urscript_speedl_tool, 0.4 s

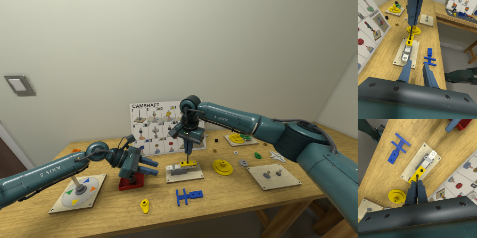R 40 357 391, 0 100 1, -86 -1 52, 4. L -96 392 330, 84 53 12, 15 0 -99, 30. Base. Camera 1315, 0 46 89, 100 0 0

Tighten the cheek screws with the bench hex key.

speedl(in_tool([0.000, 0.002, 0.005, 0.01, 0.00, 0.18]), a=5) # right
rq_move(254) # right
speedl(in_tool([0.000, 0.000, 0.000, 0.00, 0.00, 0.00]), a=5) # left
rq_move(186) # left
set_base([0.000, 0.000, 0.000])
